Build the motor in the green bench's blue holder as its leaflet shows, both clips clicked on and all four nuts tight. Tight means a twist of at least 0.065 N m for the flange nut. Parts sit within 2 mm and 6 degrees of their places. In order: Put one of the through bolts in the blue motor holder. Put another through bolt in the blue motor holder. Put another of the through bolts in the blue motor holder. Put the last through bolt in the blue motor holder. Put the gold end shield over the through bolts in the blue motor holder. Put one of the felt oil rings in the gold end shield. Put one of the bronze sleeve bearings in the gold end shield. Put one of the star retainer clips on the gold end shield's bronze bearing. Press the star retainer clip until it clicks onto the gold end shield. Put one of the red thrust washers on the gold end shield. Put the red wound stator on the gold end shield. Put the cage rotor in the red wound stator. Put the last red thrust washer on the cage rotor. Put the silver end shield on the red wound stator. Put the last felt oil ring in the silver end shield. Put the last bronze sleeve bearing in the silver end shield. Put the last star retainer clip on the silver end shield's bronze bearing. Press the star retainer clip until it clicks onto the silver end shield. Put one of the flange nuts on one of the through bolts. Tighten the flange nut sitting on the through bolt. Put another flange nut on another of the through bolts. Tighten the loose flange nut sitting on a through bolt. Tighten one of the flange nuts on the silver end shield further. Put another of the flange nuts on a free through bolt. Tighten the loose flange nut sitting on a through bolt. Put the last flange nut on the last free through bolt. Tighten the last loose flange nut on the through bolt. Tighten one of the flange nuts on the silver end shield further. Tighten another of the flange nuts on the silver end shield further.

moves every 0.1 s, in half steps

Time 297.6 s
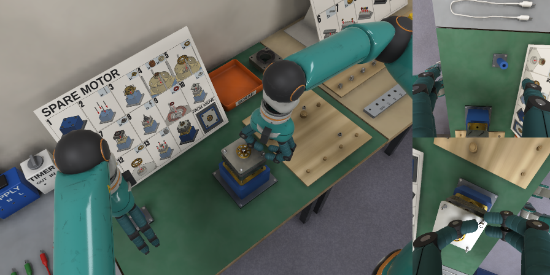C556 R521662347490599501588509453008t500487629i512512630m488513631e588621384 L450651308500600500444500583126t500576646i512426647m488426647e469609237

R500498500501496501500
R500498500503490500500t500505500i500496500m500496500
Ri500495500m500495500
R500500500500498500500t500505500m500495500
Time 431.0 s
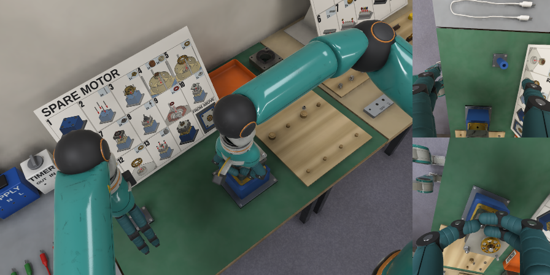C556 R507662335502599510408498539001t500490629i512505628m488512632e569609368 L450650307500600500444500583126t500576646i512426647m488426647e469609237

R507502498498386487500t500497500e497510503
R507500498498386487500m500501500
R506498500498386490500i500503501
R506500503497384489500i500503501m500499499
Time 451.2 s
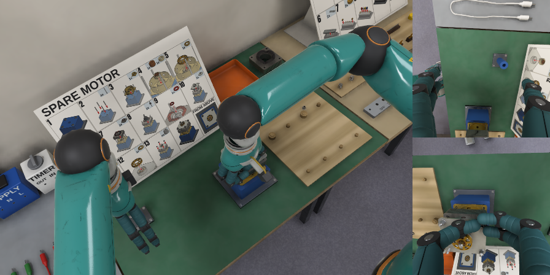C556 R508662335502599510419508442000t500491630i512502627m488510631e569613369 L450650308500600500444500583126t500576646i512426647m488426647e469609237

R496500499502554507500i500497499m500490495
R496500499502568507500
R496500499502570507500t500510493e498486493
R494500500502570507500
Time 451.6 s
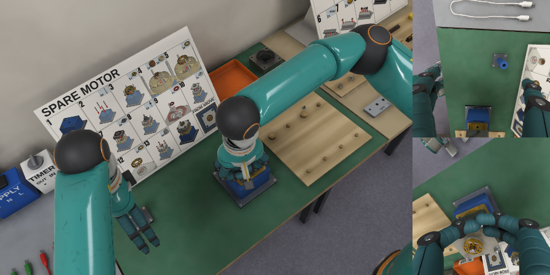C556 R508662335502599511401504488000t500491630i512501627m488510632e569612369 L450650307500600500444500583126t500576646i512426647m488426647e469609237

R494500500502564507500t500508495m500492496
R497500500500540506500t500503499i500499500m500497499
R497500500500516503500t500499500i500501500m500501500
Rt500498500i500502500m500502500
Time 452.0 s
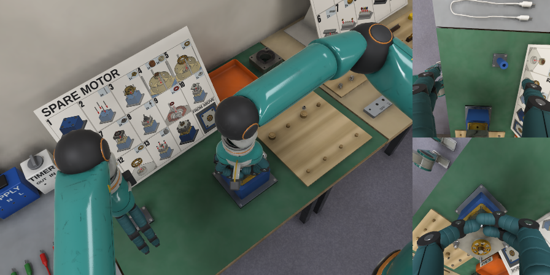C556 R507662335502599511401500513000t500490630i512502628m488510632e569610368 L450650308500600500444500583126t500576646i512426647m488426647e469609237

Rt500496500i500504500m500504500
Rm500502500
Ri500506501
Rt500500499i500506502m500500499
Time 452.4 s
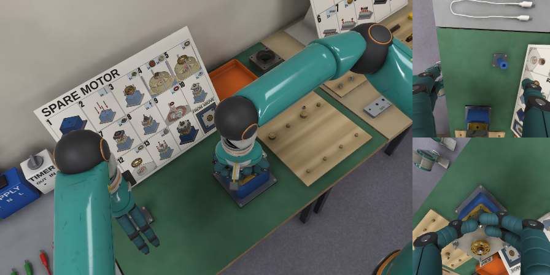C556 R507662335502599511401500513005t500487630i512507628m488512632e568611368 L450650307500600500444500583126t500576646i512426647m488426647e469609237

Ri500505502m500499499
hold
Ri500502502
hold
Ri500501501
R500500500499498499500
R501500501500486497500
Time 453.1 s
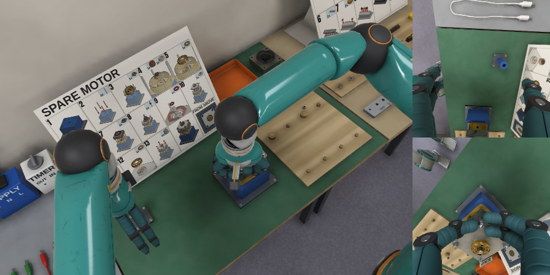C556 R507662335502599510401501512007t500487629i512511631m488512631e568611368 L450650307500600500444500583126t500576646i512426647m488426647e469609237

R503500503500476497500t500504500i500496500m500495500
R503498500499482499500t500505500i500495500
Rt500505500i500495500m500495500
R500500500500498500500t500499500i500498500m500499499
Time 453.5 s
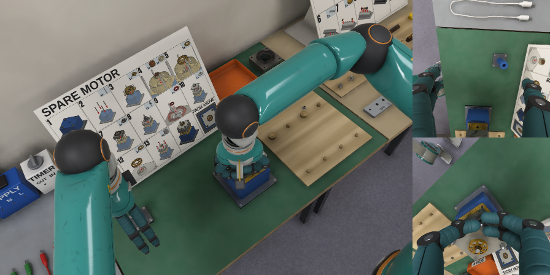C556 R507662335502599510400502500001t500490630i512507631m488509632e569611369 L450650308500600500444500583126t500576646i512426647m488426647e469609237

Rt500503497i500498498m500496497
Rt500506495i500496497m500493495
R500500500500504500500t500509494i500494496m500491495
R497500500500528503500
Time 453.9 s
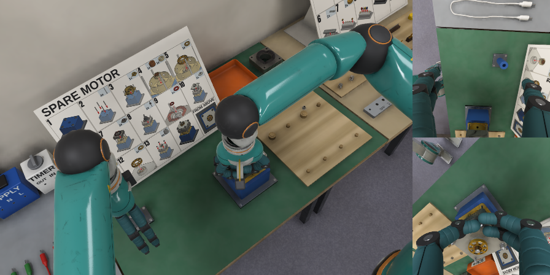C556 R507662335502599510400502501000t500490629i512503628m488509631e569611369 L450650307500600500444500583126t500576646i512426647m488426647e469609237

R497500500500556506500t500510494m500490494e500486494
R496500502502568507500i500498499m500489494
R496500502502570507500
R496500502502570507500
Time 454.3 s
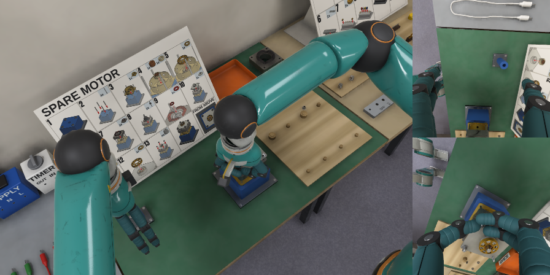C556 R507662335502599510411497545000t500491630i512501627m488510632e569609368 L450650307500600500444500583126t500576646i512426647m488426647e469609237

R495500503502564507500t500507495m500491495
R497500503502540504500t500502499i500499500m500497499
Rt500499500i500501500m500501500
R499500501500502500500t500498500i500503500m500502500
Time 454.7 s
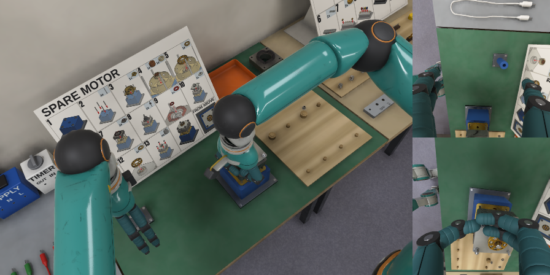C556 R507662335502599510429494570000t500490630i512501628m488510632e569608367 L450650307500600500444500583126t500576646i512426647m488426647e469609237

Rt500496500i500504500m500504500
Rm500503500
Rt500499500i500505501
Ri500506502m500500499
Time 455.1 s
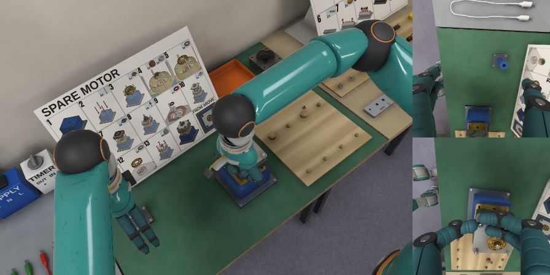C556 R506662335502599510429494570005t500487630i512505628m488513632e569608367 L450650307500600500444500583126t500576646i512426647m488426647e469609237

Rm500499499
Ri500504502m500499499
hold
hold
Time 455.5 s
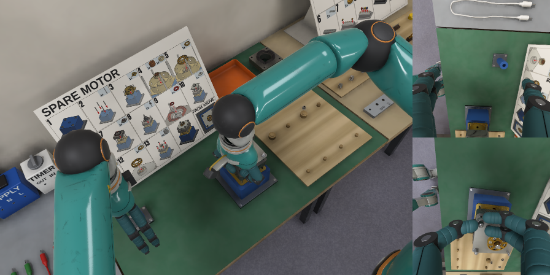C556 R506662335502599510429494570007t500487630i512511630m488512631e569608367 L450650307500600500444500583126t500576646i512426647m488426647e469609237

R501502499498454496500
R504502498498408490500e502506504
R504500498498388490500
R504498498497386489500
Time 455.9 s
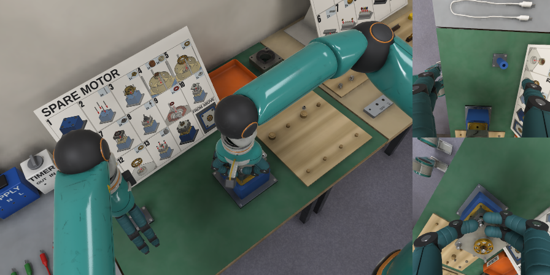C556 R507662335502599510401500512007t500487630i512511630m488512631e569610368 L450650307500600500444500583126t500576646i512426647m488426647e469609237

R507502498498388487500
R504502498498396490500t500505500i500496501m500495500e499512504
R503500497498434493500t500506500
R501500499500476497500i500495500m500494499
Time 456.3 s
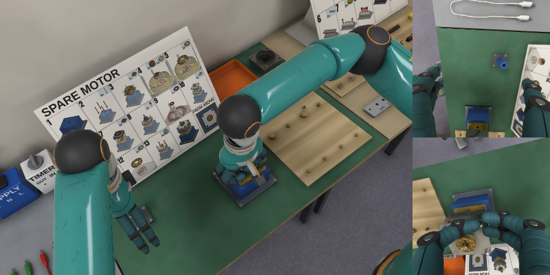C556 R508662335502599510412506454001t500490631i512508631m488509631e569613369 L450650308500600500444500583126t500576646i512426647m488426647e469609237

Rt500501499i500499499m500499499
Rt500504496i500498498m500496497
Rt500507494i500496497m500494496
R500500500500504500500t500510492i500494496m500492495
R499500499500528503500t500510493
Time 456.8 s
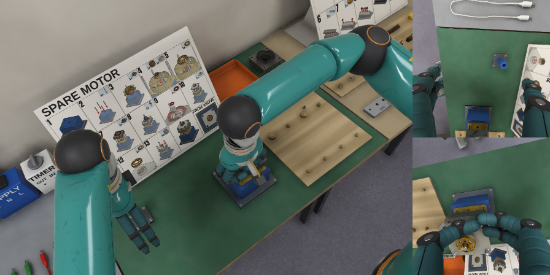C556 R508662335502599510410506457000t500490630i512503627m488509631e569613369 L450650308500600500444500583126t500576646i512426647m488426647e469609237

R496500499500556506500t500510493m500491495
R496500499502568507500i500498500e500488494
R496500499502570507500m500490495
R494500500502570507500
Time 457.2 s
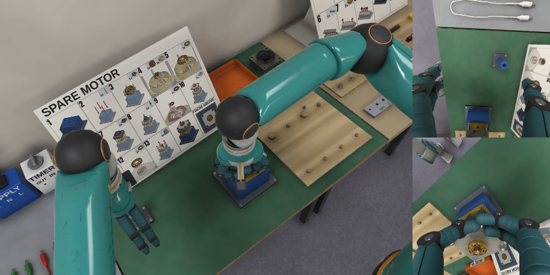C556 R507662334502599510400502505000t500491630i512501627m488510631e569611369 L450650307500600500444500583126t500576646i512426647m488426647e469609237

R496500502502564507500t500508496m500492496
R497500503502540504500t500502499i500500499m500497499
R497500503500516503500t500499500i500501500m500501500
Rt500497500i500502500m500503500
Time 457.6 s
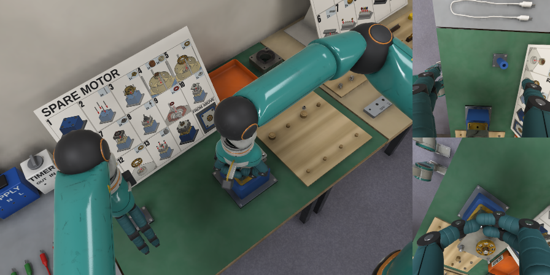C556 R507662334501599510405498530000t500490630i512502627m488510631e568610368 L450650307500600500444500583126t500576646i512426647m488426647e469609237

Rt500496500i500504500m500504500
Rm500502500
Ri500506502
Ri500506502m500499499
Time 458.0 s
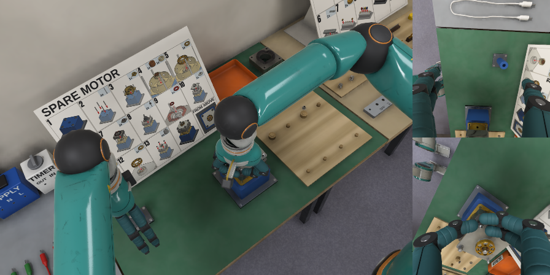C556 R507662335501599510404498529005t500487630i512507628m488513632e569611368 L450650307500600500444500583126t500576646i512426647m488426647e469609237

Rt500500499i500505502
Ri500503502
Rt500501500i500502502
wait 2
R500498500501524501500e500488494
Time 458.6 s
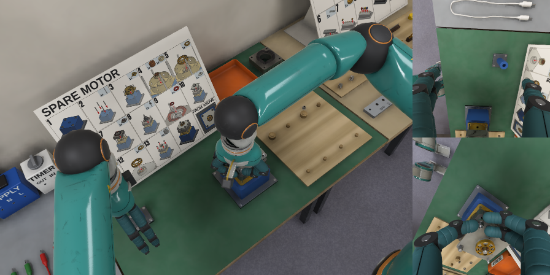C556 R507662335501599510404498529006t500488630i512511631m488512631e569611368 L450650307500600500444500583126t500576646i512426647m488426647e469609237

R501498501500546503500
R500498500500534503500
R499500501
R499500501500502500500
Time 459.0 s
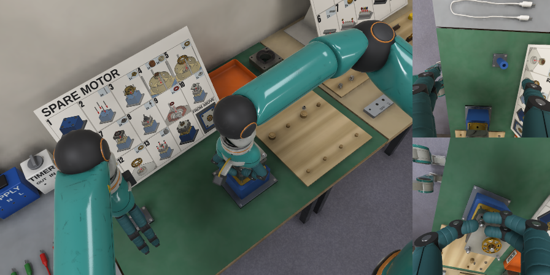C556 R507662335502599510413497549006t500488630i512511631m488512631e569609368 L450650307500600500444500583126t500576646i512426647m488426647e469609237

R500500500
hold
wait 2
Rt500504500i500496500m500496500
R499500499t500505500i500495500m500495500
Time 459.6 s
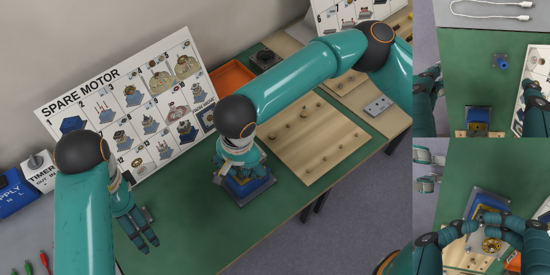C556 R507662335502599510413497550005t500488630i512510631m488511631e569609368 L450650307500600500444500583126t500576646i512426647m488426647e469609237

Rt500505500i500495500m500495500
R500500500501500501500t500500499i500498500m500499500
Rt500507495i500496497m500494496
Rt500513489i500491493m500488492
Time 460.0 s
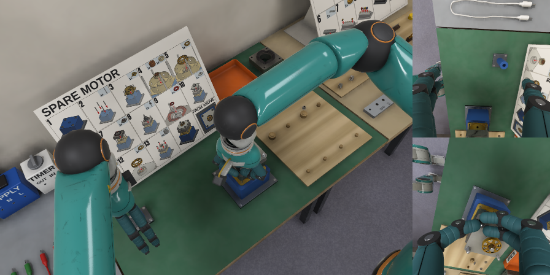C556 R507662335502599511413496550000t500490630i512506630m488509632e569609368 L450650307500600500444500583126t500576646i512426647m488426647e469609237

R500500500500502500500t500518486i500487491m500484489
R499500501499518501500i500491494
R499500501500534503500t500519485i500492495m500482488
R497500503502540504500m500481488
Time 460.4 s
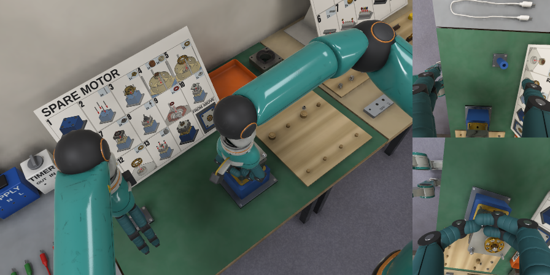C556 R507662335502599510420495560000t500492630i512500626m488510632e569609368 L450650307500600500444500583126t500576646i512426647m488426647e469609237

R497500503502542504500
R497500503500542506500i500492495m500480487
R497500503500538506500
R497500503500524503500
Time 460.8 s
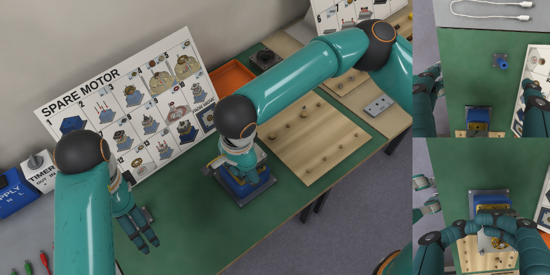C556 R506662335501599510442492581000t500492630i512499627m488511632e569608367 L450650307500600500444500583126t500576646i512426647m488426647e469609237

R499500501500510500500
hold
hold
Rt500515489i500494496m500483490
Rt500506496i500498498m500493496
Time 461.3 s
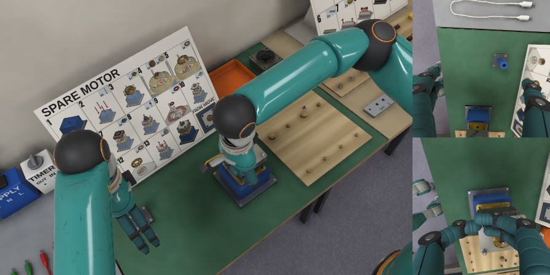C556 R506662335502599510446492584000t500492630i512499627m488511632e569608367 L450650307500600500444500583126t500576646i512426647m488426647e469609237

Rt500499500i500501500m500501500
Rt500498500i500502500m500502500
Rt500496500i500503500m500504500
Ri500509501
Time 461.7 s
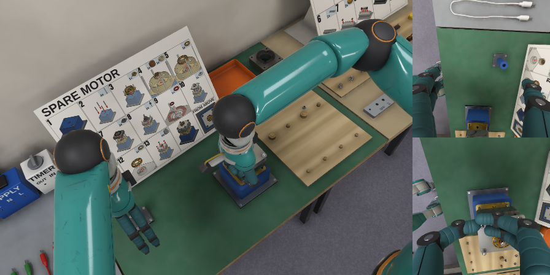C556 R506662335502599510446492584000t500490630i512500627m488512632e569608367 L450650308500600500444500583126t500576646i512426647m488426647e469609237

Ri500509502m500500499
Ri500508503
Ri500505502
Rm500499499
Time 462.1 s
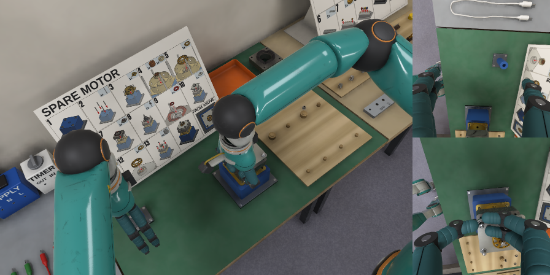C556 R506662335502599510446492584006t500488630i512510630m488512631e569608367 L450650307500600500444500583126t500576646i512426647m488426647e469609237

Ri500502501
hold
hold
R501500501498460496500e501500501
R503500500500418492500
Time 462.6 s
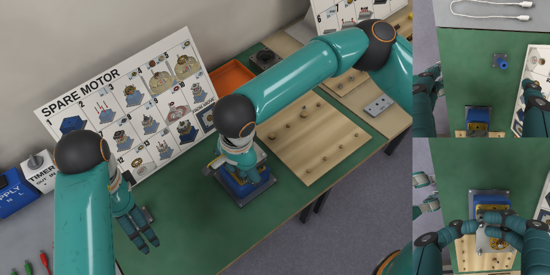C556 R506662335502599510430494571007t500487630i512511630m488512631e569608367 L450651307500600500444500583126t500576646i512426647m488426647e469609237

R504500498498402490500
R504502498498402490500e499510504
R504502498498402490500
R504500498498410490500
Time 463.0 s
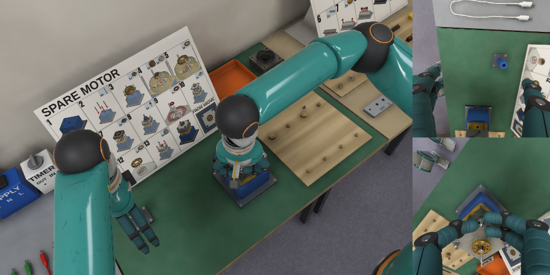C556 R507662335502599510400501506007t500487630i512511631m488512631e569610369 L450650307500600500444500583126t500576646i512426647m488426647e469609237

R501500499500444494500
R500500500500480497500
hold
R501500499500500500500
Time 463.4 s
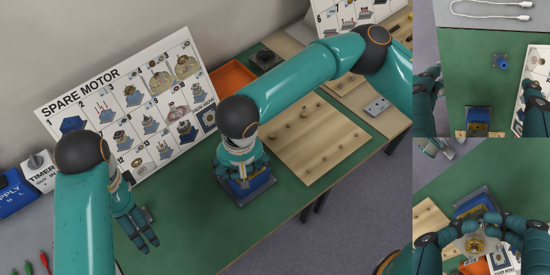C556 R507662335502599510401503489007t500487630i512511631m488512631e569612369 L450650307500600500444500583126t500576646i512426647m488426647e469609237

hold
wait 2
Rt500505499i500496500m500496500
R499500499i500495500m500495500
Rt500505500i500495500m500495500
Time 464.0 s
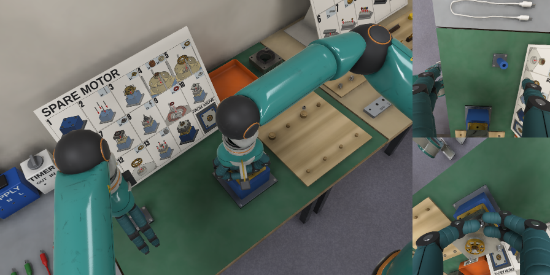C556 R508662335502599510401503489002t500490630i512509631m488509631e569612369 L450650307500600500444500583126t500576646i512426647m488426647e469609237

Rt500499500i500495500m500498500
Rt500506495i500496497m500494496
Rt500513489i500492493m500489492
R500500500500502500500t500519485i500489491m500485490
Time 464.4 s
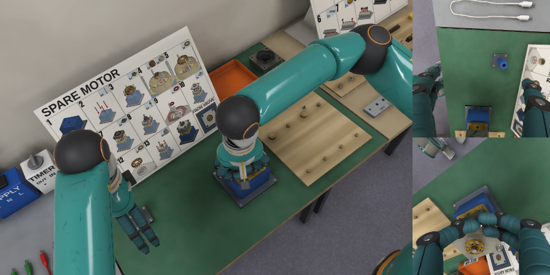C556 R507662335502599510401503489000t500490630i512503628m488509631e569612369 L450650308500600500444500583126t500576646i512426647m488426647e469609237

R497500500501516501500i500491494m500485490
R497500500502534504500t500519485i500493496m500483489
R494500500500542506500m500482489e503488497
R496500502500542506500i500493496
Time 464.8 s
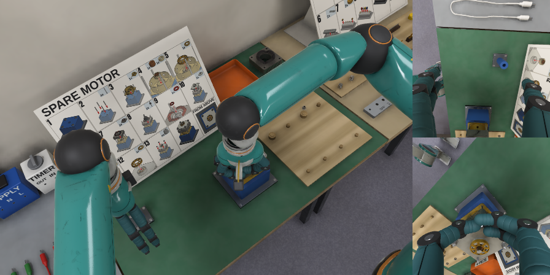C556 R507662335502599510400501509000t500491630i512499626m488510631e569610368 L450650308500600500444500583126t500576646i512426647m488426647e469609237

R496500502502542504500t500519485
R496500502500540503500
R496500502500526503500m500480488
hold
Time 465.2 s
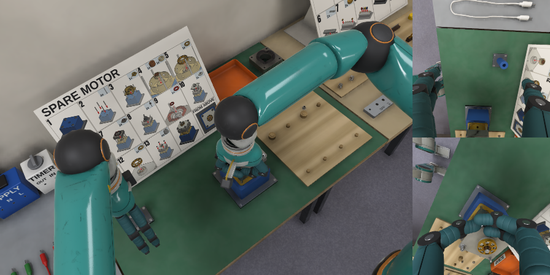C556 R507662335502599510406498534000t500491630i512498626m488510632e569610368 L450650307500600500444500583126t500576646i512426647m488426647e469609237

R497500500500504500500
hold
hold
Rt500515489i500495497m500484491
Rt500505497i500498499m500494497
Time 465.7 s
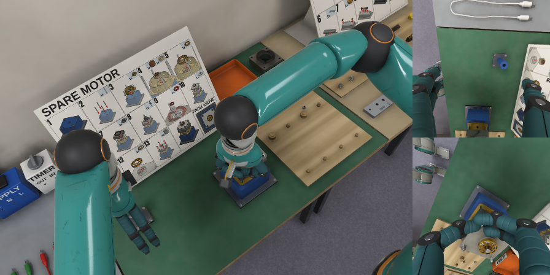C556 R507662335502599510406498535000t500491630i512499626m488510632e569610368 L450650307500600500444500583126t500576646i512426647m488426647e469609237

Rt500499500i500501500m500501500
Rt500498500i500502500m500502500
Rt500496500i500503500m500504500
Ri500509502
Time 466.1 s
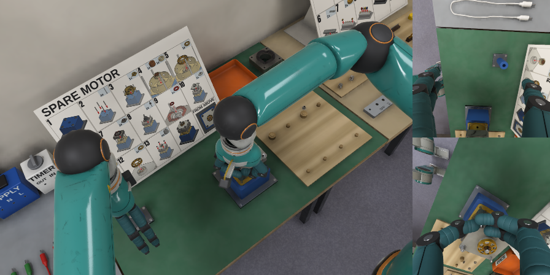C556 R507662334502599510406498535000t500489630i512500627m488512632e568610368 L450650307500600500444500583126t500576646i512426647m488426647e469609237

Rt500498499i500509502m500501499
Ri500508503m500499499
Ri500505502
hold
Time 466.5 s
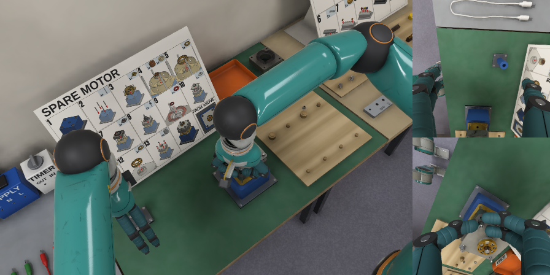C556 R507662335502599510406498535007t500487630i512510630m488512631e568610368 L450650307500600500444500583126t500576646i512426647m488426647e469609237

Ri500502501
hold
hold
R501500501499482499500
R503500503500468497500
